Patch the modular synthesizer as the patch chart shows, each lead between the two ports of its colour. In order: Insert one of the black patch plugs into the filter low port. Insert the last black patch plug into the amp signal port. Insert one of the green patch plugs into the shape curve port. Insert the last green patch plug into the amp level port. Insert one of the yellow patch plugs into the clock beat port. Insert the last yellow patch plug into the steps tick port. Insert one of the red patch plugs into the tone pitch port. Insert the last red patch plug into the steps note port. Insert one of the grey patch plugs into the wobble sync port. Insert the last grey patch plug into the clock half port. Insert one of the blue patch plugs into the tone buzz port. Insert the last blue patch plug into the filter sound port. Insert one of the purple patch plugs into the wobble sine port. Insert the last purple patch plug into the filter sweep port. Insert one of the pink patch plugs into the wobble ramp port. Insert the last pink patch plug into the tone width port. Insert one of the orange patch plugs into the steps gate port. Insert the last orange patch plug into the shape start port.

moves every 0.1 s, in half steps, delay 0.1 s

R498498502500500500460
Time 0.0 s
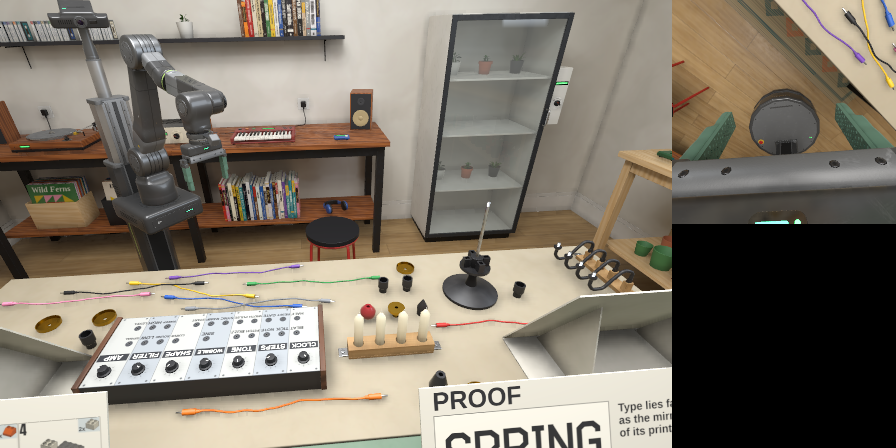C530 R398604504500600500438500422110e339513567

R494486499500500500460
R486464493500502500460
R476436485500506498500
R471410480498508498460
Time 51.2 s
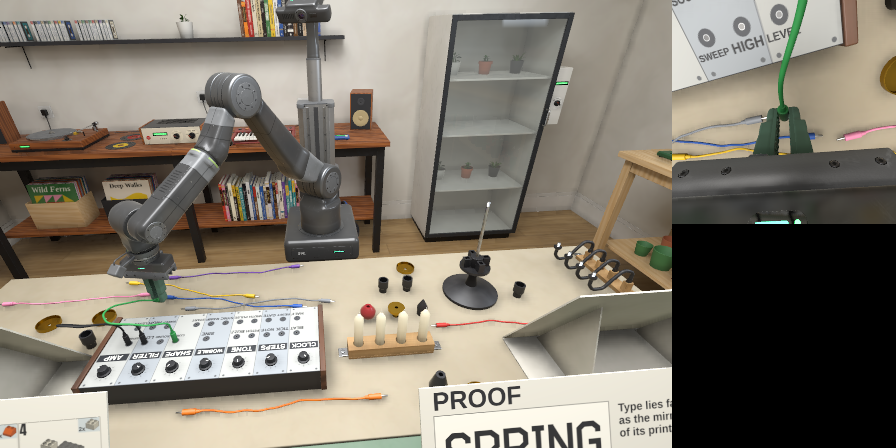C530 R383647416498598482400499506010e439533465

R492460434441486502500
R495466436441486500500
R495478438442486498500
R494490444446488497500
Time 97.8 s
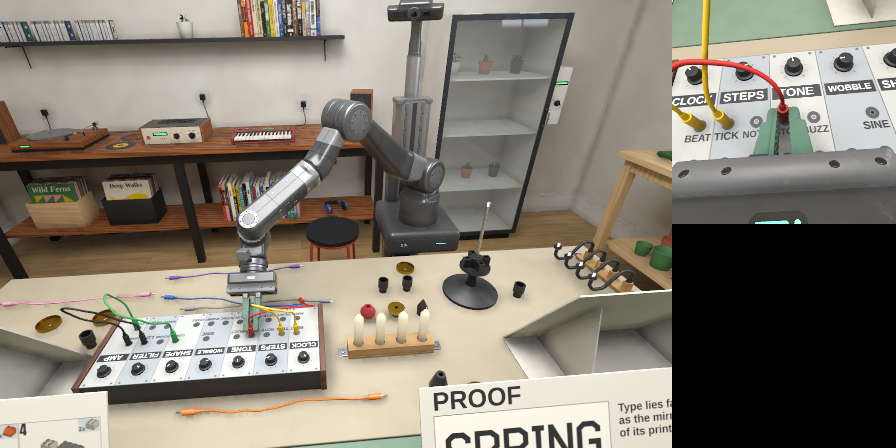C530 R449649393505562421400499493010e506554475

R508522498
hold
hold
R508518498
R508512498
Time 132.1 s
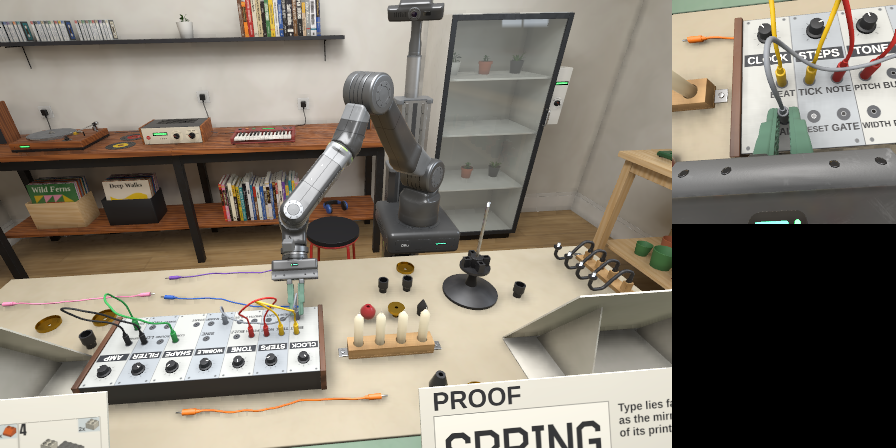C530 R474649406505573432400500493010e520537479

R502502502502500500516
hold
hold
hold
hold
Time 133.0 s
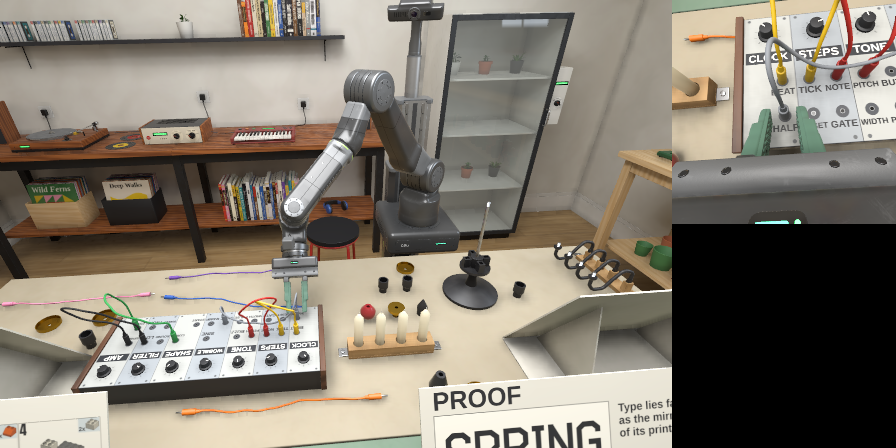C530 R474646408505573432400500493026e522535481

R504450540513502501500
R517462539525510501500
R534486534541518500500
R551504528551526497500
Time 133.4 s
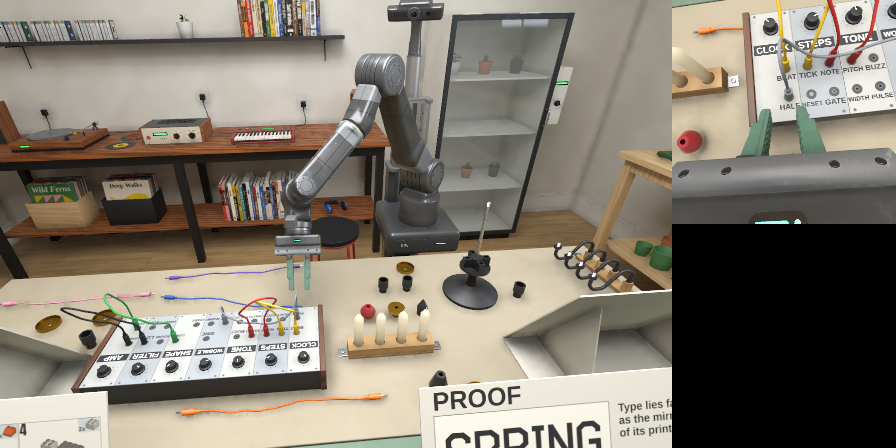C530 R477637417501584446400501500026e531526485

R563514528554532497500
R578518529552538495500
R592522530549544492500
R603522531543548489500
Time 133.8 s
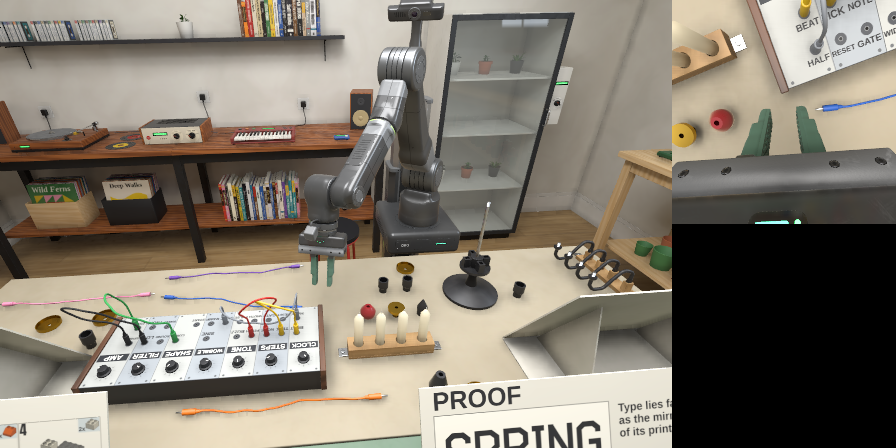C530 R494640424496598482404501528026e544524480

R611520534538552486500
R611518534533552483500
R607518531527550482500
R593516525521544483500
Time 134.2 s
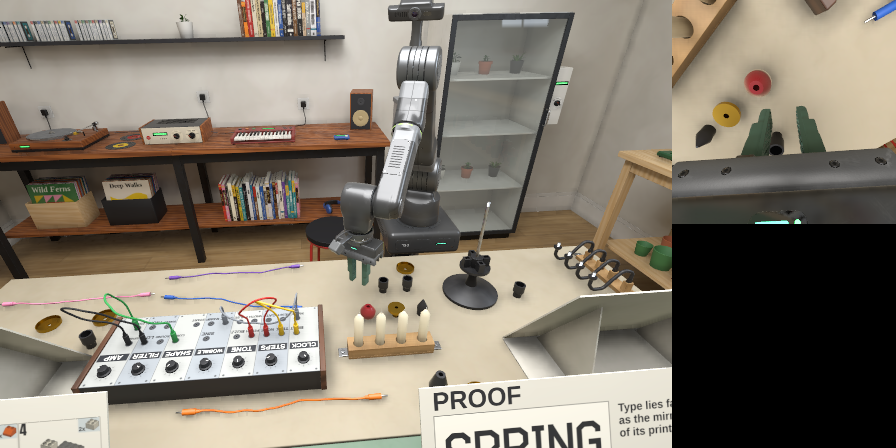C530 R518644432505600507422500563026e552524477

R576512519515534485500
R549508508508522490500
R523506501503508495500
hold
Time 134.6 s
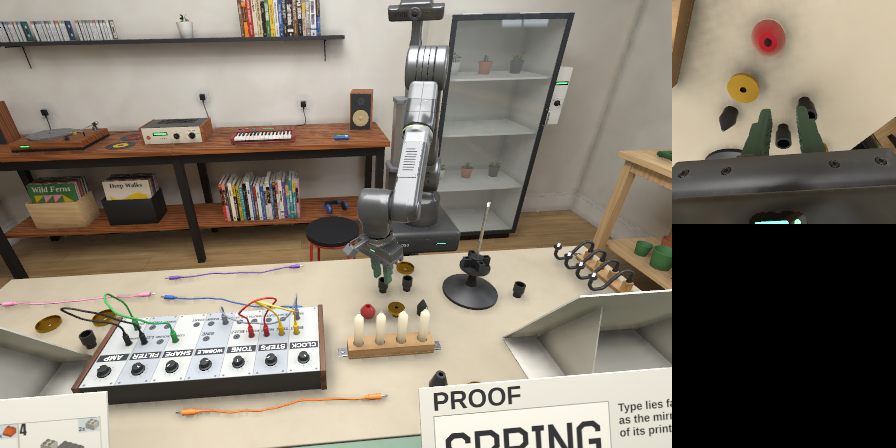C530 R529645435514598512434500575026e555524476

hold
hold
B500498500
B500492500
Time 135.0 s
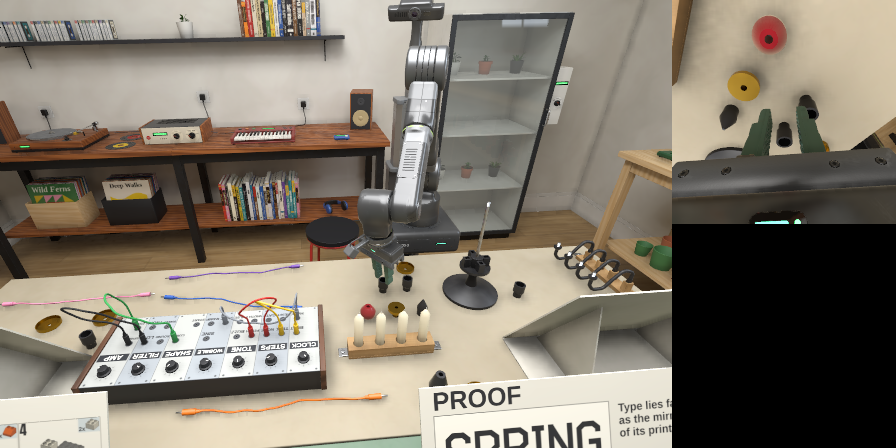C530 R529645435514598512434500575026e555524476

B500483500
B501473500
B501465500
B501457499
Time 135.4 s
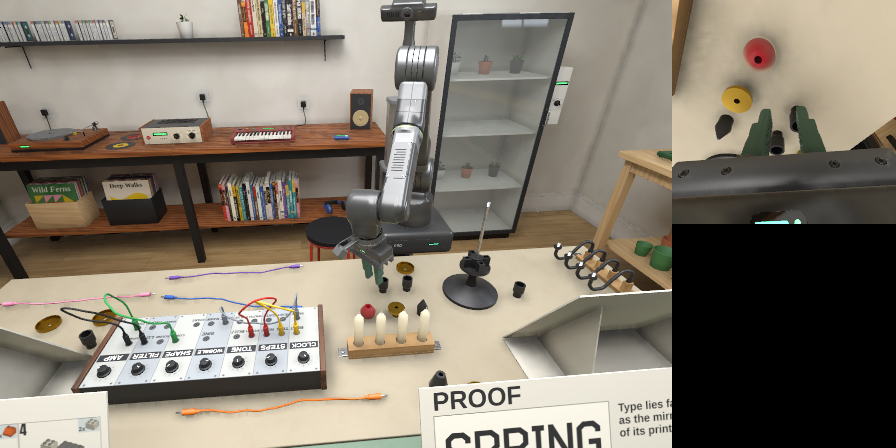C530 R518645434514598512434500575026e544524475

B501451499
B501445500
B501440500
B501436500
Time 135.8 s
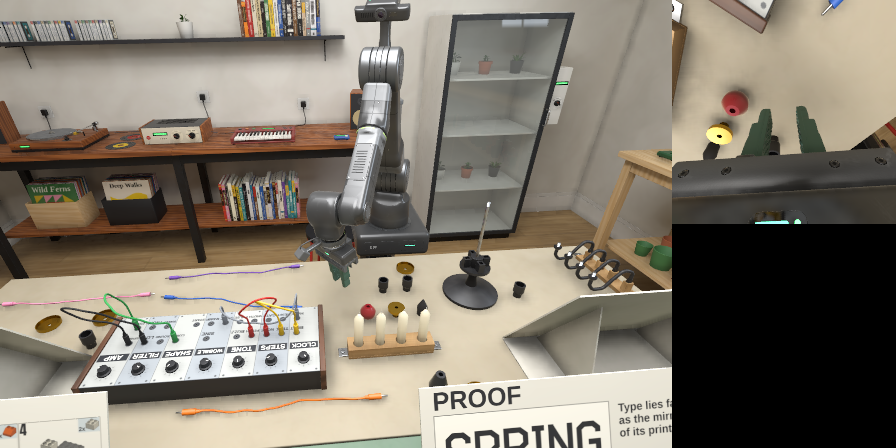C530 R494645432514598512434500575026e520524473

B501433499
B502432499
B502432500
B501433500
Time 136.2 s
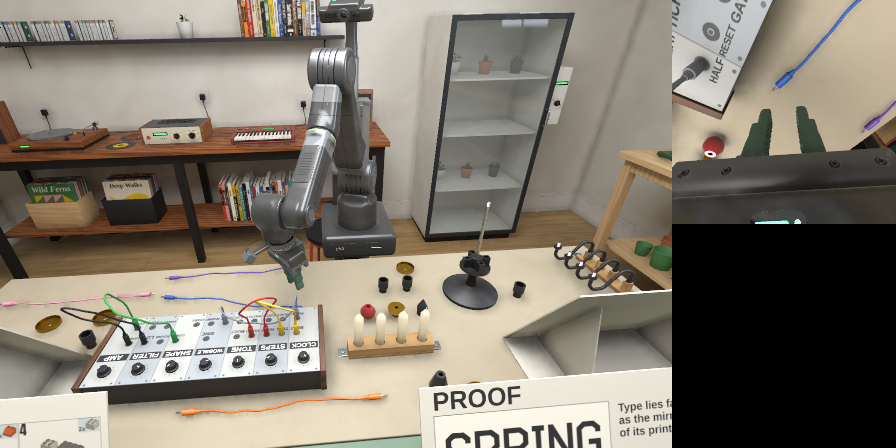C530 R464645429514598512434500575026e490524471

B501435499
B501438499
B501443500
B501449500
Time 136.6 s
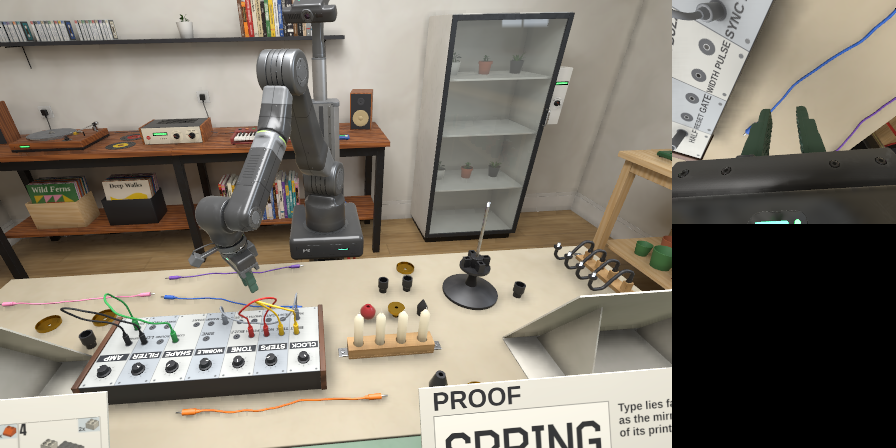C530 R436645428515598512434500575026e462524469

B501455500
B501463500
B501471500
B501479500
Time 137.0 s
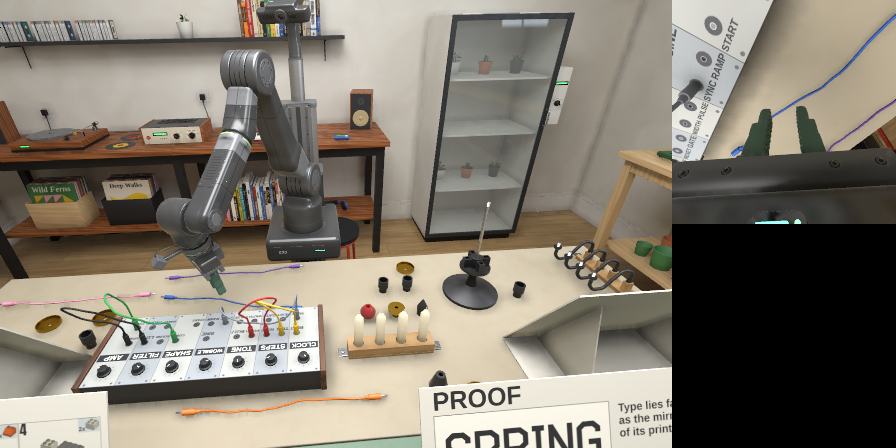C530 R419645426515598512434500575026e445524467

B500488500
hold
hold
hold
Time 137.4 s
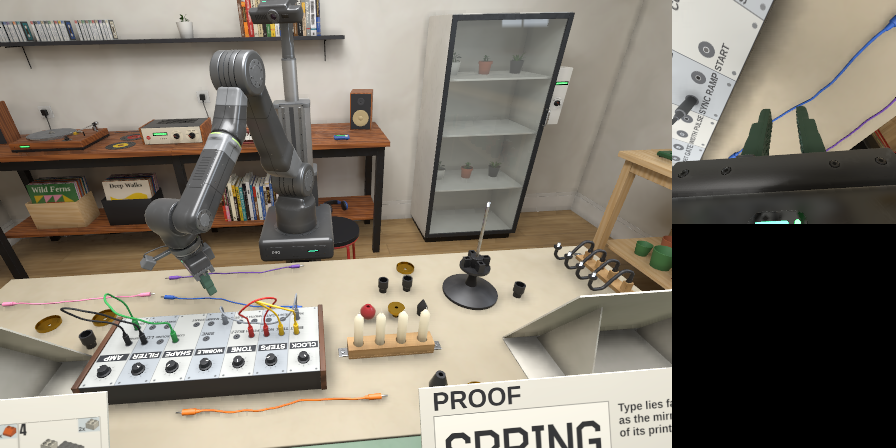C530 R416645426514598512434500575026e442524467

hold
R516508501505510495500
R536512505510524488500
R553512509512536481500
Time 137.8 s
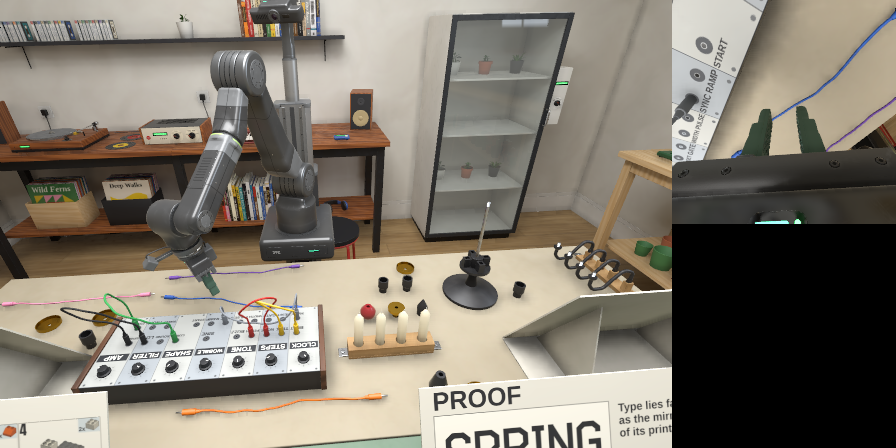C530 R420646427520597514441500581026e442525466

R568510512515544474500
R587506514516548470500
R599500514513550467500
R608496510509552463500
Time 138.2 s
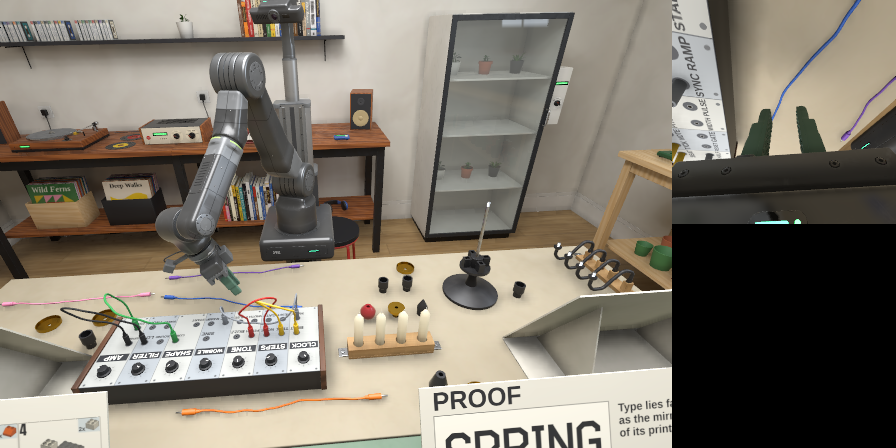C530 R438647430545588513473500596026e443525466

R611494505505552464500
R604500500503546467500
R590508499500540469500
R565522499499528478500
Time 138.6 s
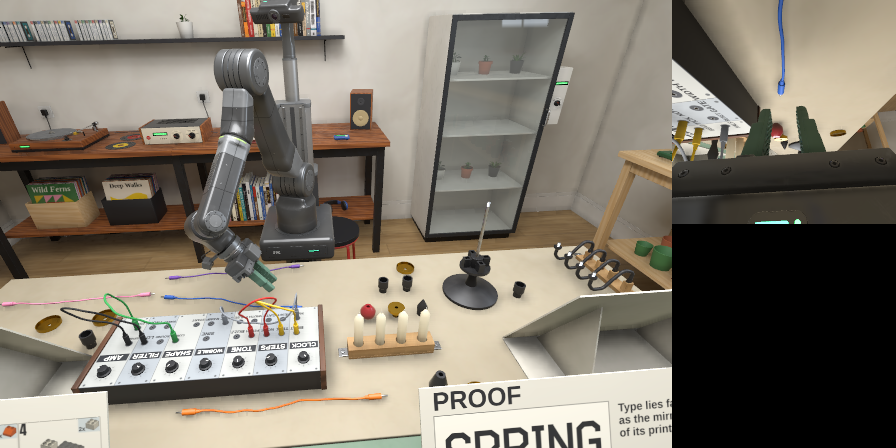C530 R461647431567574495508500600026e444524467

R541528500499516488500
R520520498499508494500
hold
hold
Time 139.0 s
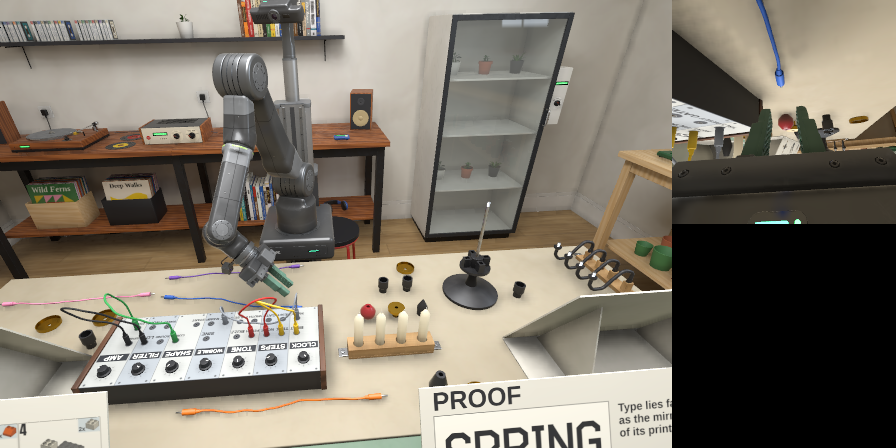C530 R466651431570570489516500599026e444526464

R509526496
R517548492500500502500
R519554492
R520548496
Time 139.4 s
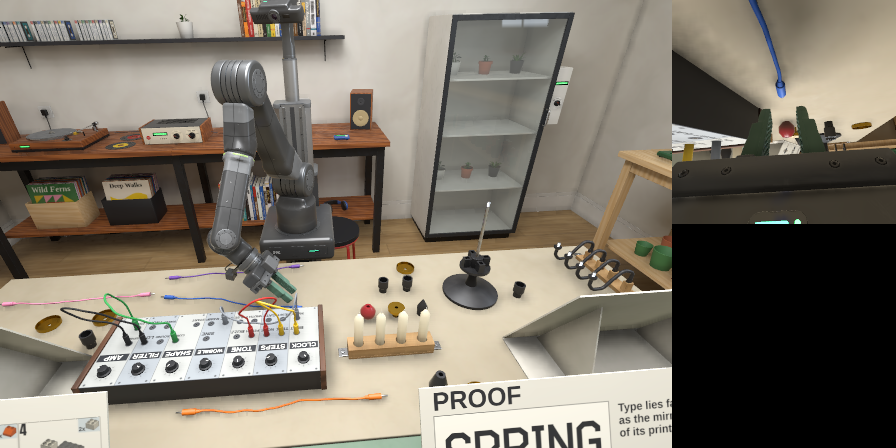C530 R469658430570571489516500599026e444530458

R516540497
R509532496
R503518497
hold
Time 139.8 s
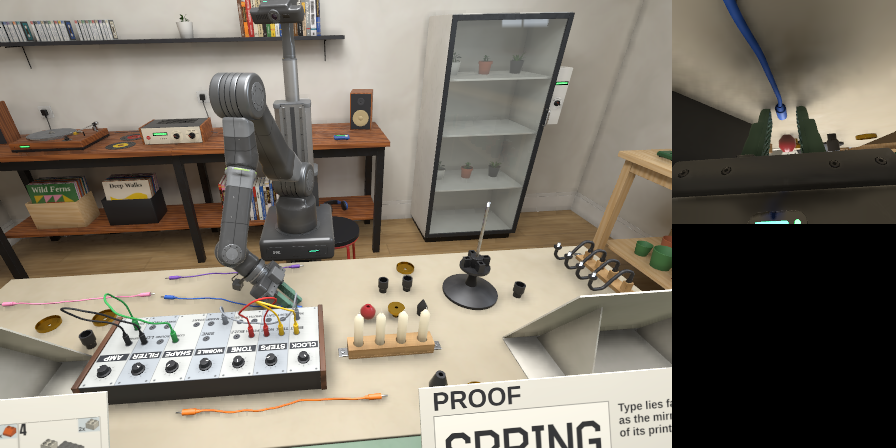C530 R471665430570571489516500599026e444535453

hold
hold
hold
R500504498500500500474
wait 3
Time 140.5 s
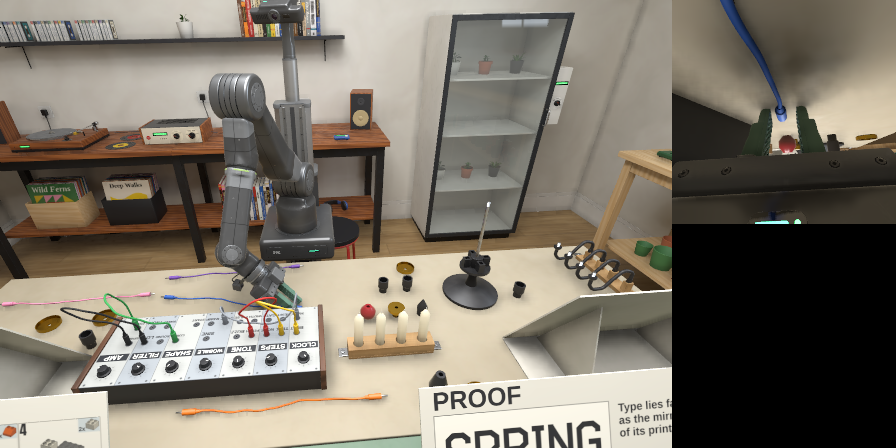C530 R471665431570571489516500599014e444535453

hold
hold
hold
hold
R494482499501496504500
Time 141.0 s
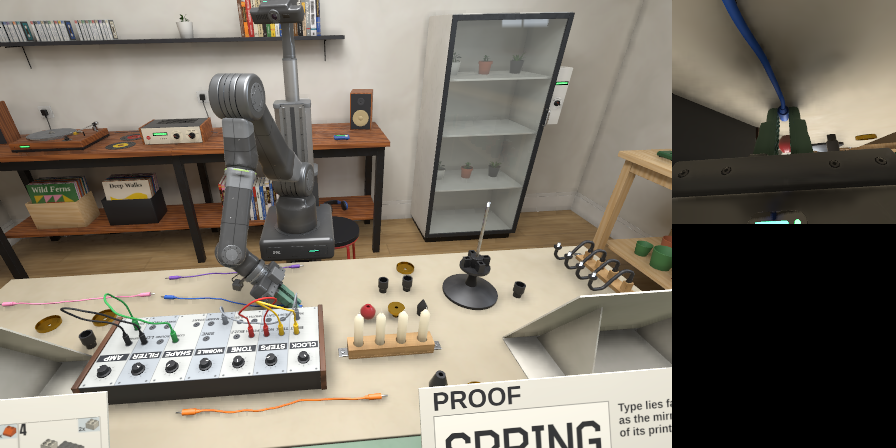C530 R471665431570571489516500599010e444535453

R484458503501492506500
R472444514502486510500
R459440519501478514500
R449434521500470518500
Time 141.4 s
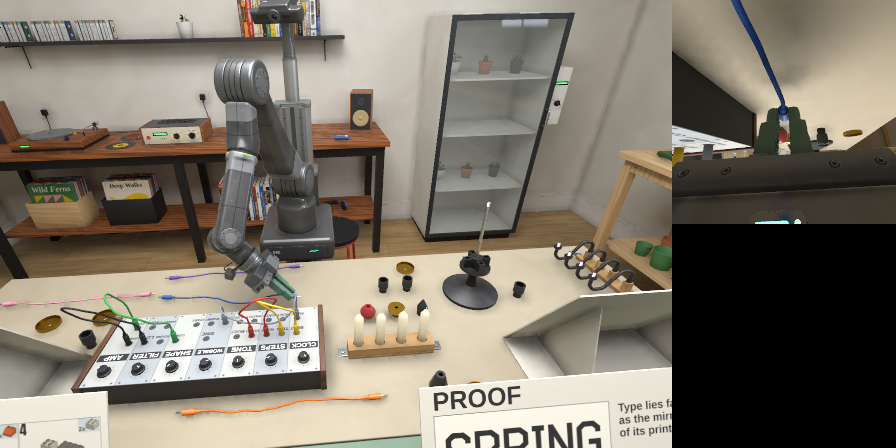C530 R465653434565576496505500600010e446525464

R447434521501466522500
R452446514499468523500
R463460508498474521500
R480480502501486512500
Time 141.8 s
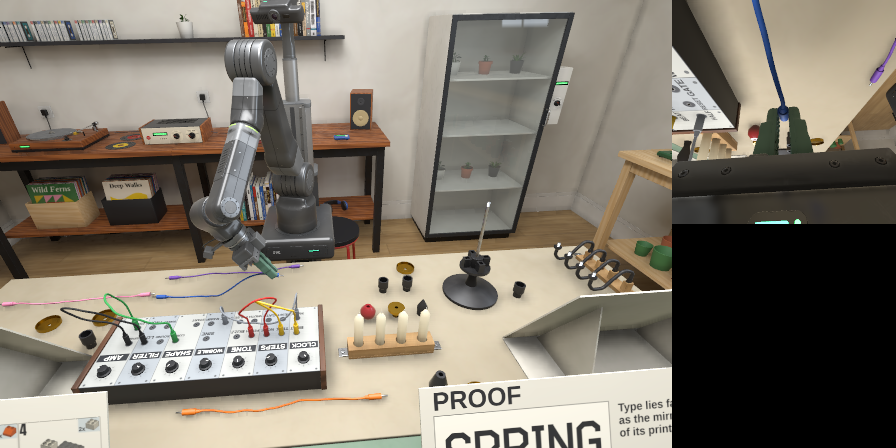C530 R455640438552585509482501598010e450517476

R493496497
hold
hold
hold
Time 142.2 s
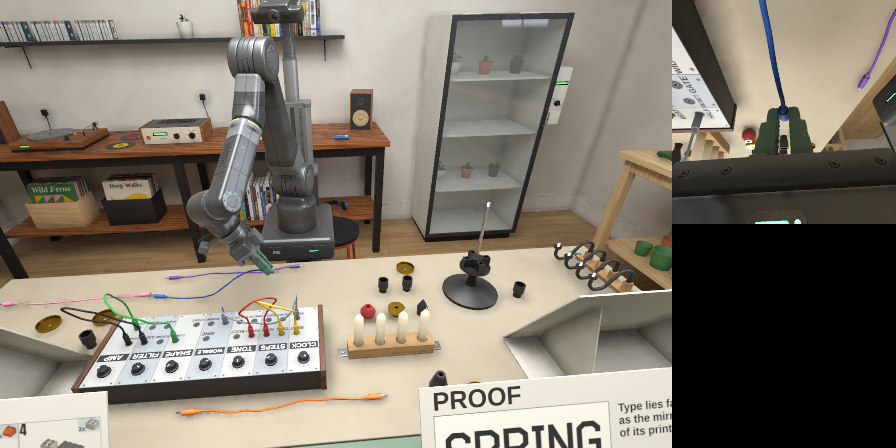C530 R454639438550586510481500598010e450517476

hold
R502502498500498500500
hold
hold
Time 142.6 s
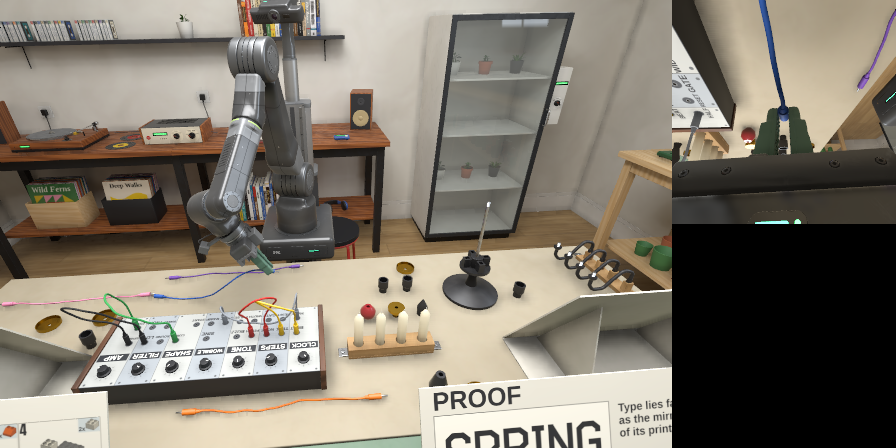C530 R454639438550586510480500598010e450517476

hold
R487486497496490511500
R474468495493476524500
R469456490489468533500
R468454482486464540500
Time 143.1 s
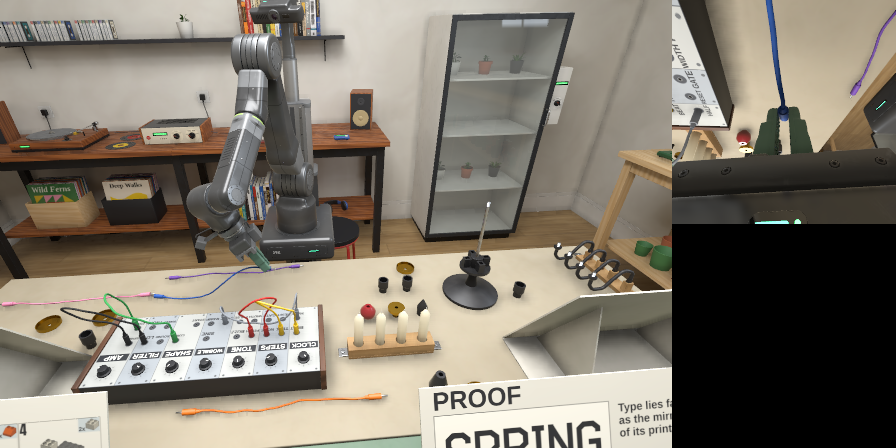C530 R450634437538592512468501595010e454514483

R470454474482462543500
R475460467478460541500
R476470466475458536500
R476480474476456530500
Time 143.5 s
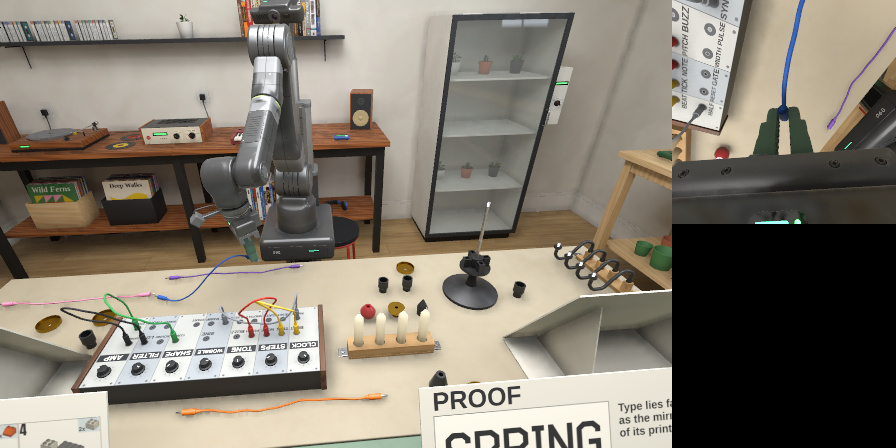C530 R444625432506600504441500581010e460510493

R473500500483452518500
R472520522490448508500
R483532526493444506500
R502534518491442506500
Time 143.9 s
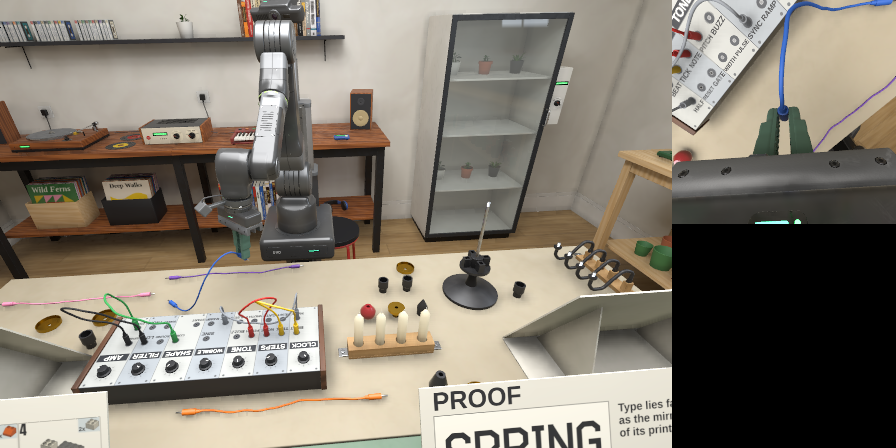C530 R438626434495600491415500553010e460508499

R522528499485444505500
R537520480477446505500
R543514462470448504500
R546510447464452504500
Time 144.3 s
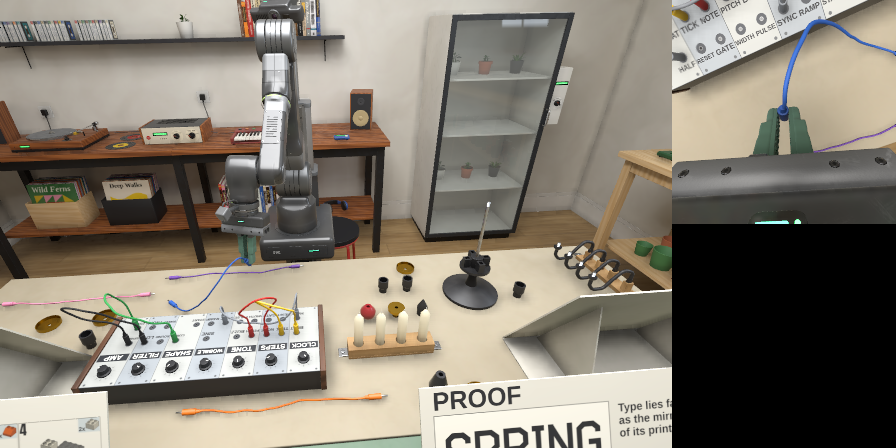C530 R443631433497597476401500513010e462508500

R538510429461462498500
R525512415460470494500
R500512402462486496500
R480512396467504497500
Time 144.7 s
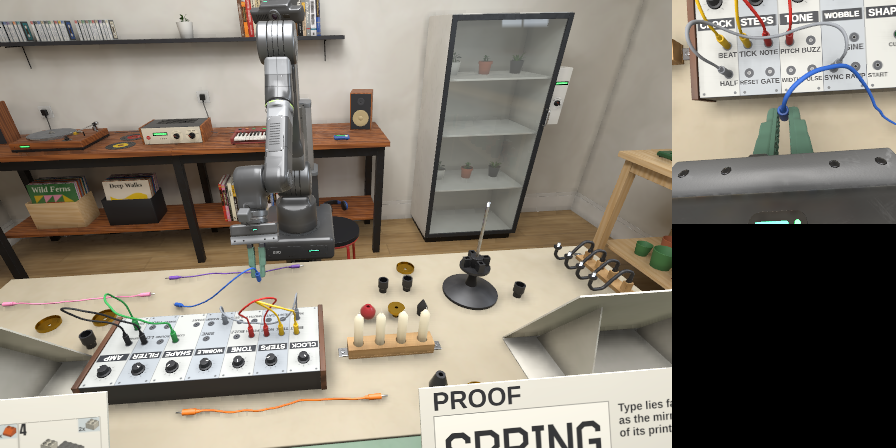C530 R450633417508586449401500485010e461510491

R469516400471512496500
R465522413477516497500
R468526427481518498500
R479532449487514499500
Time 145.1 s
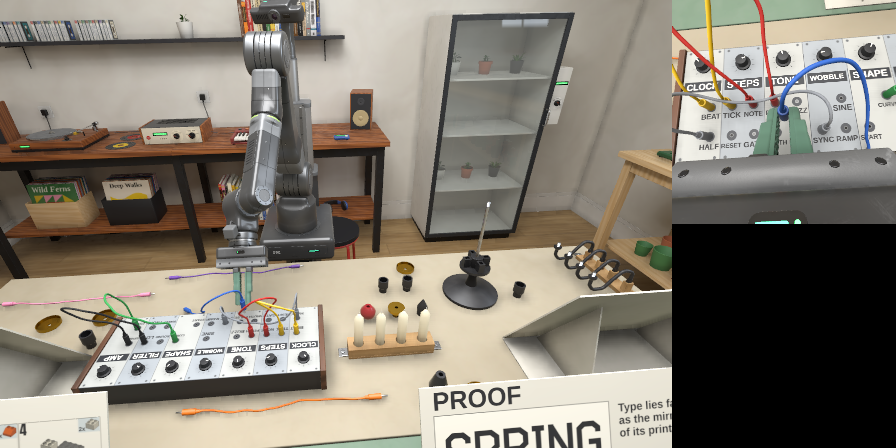C530 R443638397503573432400500495010e455517476

R489530468494510499500
R496514480
hold
hold
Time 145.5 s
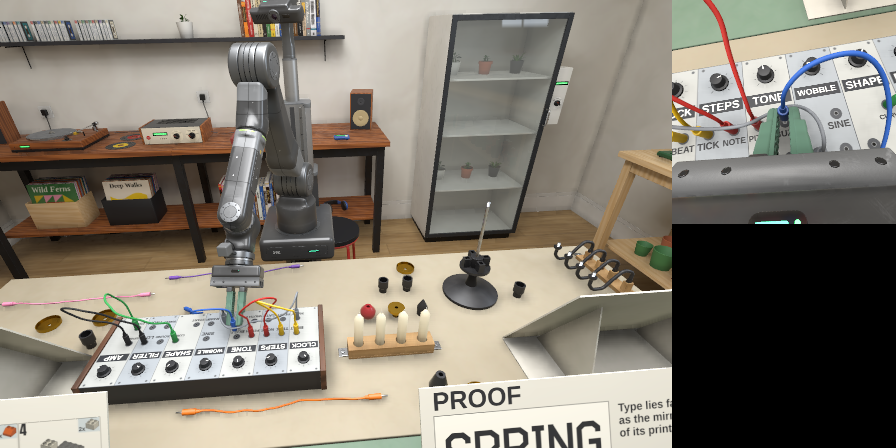C530 R440643392499570429400500501010e451520470

hold
hold
hold
R499504496
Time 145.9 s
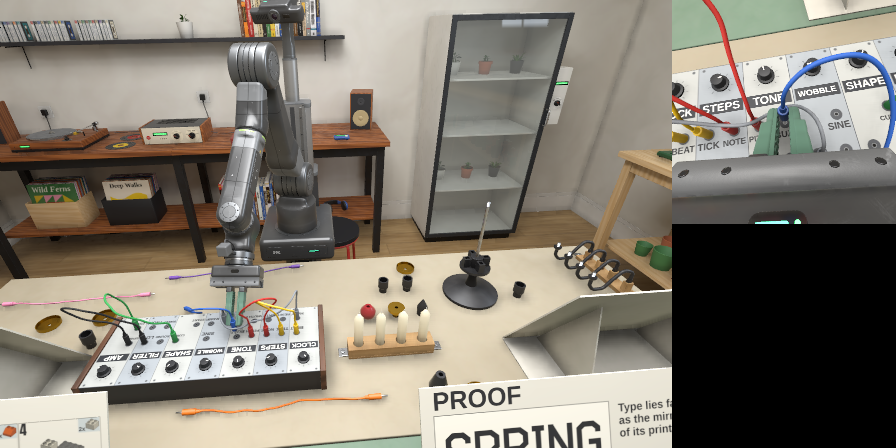C530 R440643392499570429400500501010e451520470

R499508496
R499506496
R501506496
R501508496
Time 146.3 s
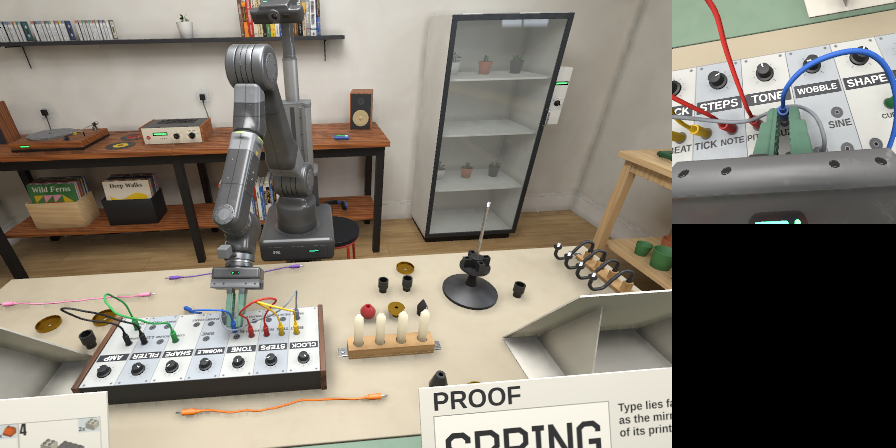C530 R441645393499570429400500501010e449521469

R499510494
hold
hold
hold
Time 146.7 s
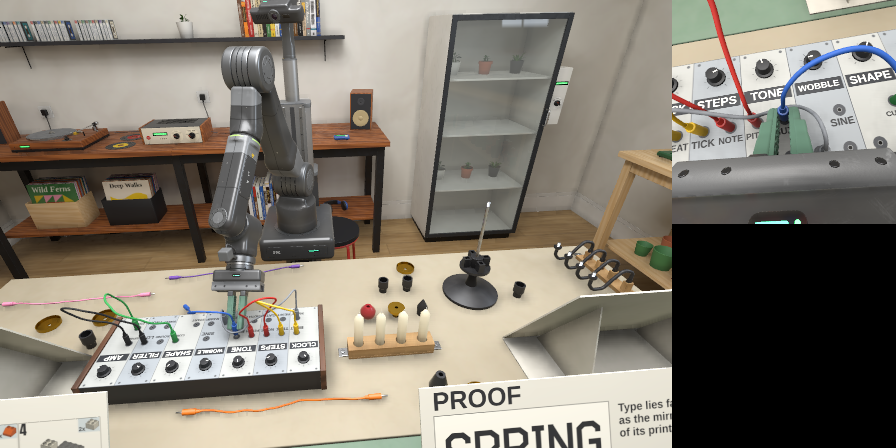C530 R441647392499570429400500501010e448522468

hold
R499508496
R499514496
R499518496
